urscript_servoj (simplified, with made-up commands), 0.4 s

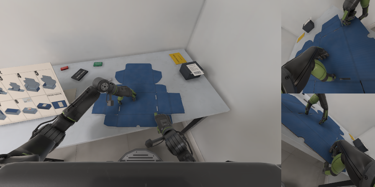R joints -24 16 -30 129 -21 -55 29, 310 -96 793, 22 4 -98, 96 17 22, 22, tips 17 21 107, 17 71 106, 6 44 75, -9 40 66, -21 39 59. L joints 28 28 -39 95 60 -69 -34, 450 87 817, 1 -1 -100, -34 94 -1, 70, tips 15 -5 124, 21 -89 125, 4 -89 125, -12 -90 122, -27 -91 108. Torso joints 459. Base. Head 0 55. Camera 91 0 1417, 57 0 -82, 0 -100 0
right: servoj([-0.4266, 0.2857, -0.5212, 2.2505, -0.3650, -0.9551, 0.5034])
right: rq_move(198)
right: set_thumb([0.017, 0.021, 0.107])
right: set_index([0.017, 0.071, 0.106])
right: set_middle([0.006, 0.044, 0.075])
right: set_ring([-0.009, 0.040, 0.066])
right: set_little([-0.021, 0.039, 0.059])
left: servoj([0.4966, 0.4937, -0.6856, 1.6666, 1.0406, -1.1962, -0.6021])
left: rq_move(70)
left: set_thumb([0.015, -0.005, 0.124])
left: set_index([0.021, -0.089, 0.125])
left: set_middle([0.004, -0.089, 0.125])
left: set_ring([-0.012, -0.090, 0.122])
left: set_little([-0.027, -0.091, 0.108])
set_torso([0.459])
set_base([0.000, 0.000, 0.0000])
set_head([0.0003, 0.9615])

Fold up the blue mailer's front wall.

right: servoj([-0.4605, 0.2902, -0.5097, 2.2367, -0.4081, -0.8702, 0.5316])
right: rq_move(193)
right: set_thumb([0.017, 0.022, 0.106])
right: set_index([0.016, 0.077, 0.109])
right: set_little([-0.021, 0.038, 0.059])
left: servoj([0.4947, 0.4927, -0.6878, 1.6610, 1.0410, -1.1961, -0.6048])
left: rq_move(67)
left: set_thumb([0.015, -0.004, 0.125])
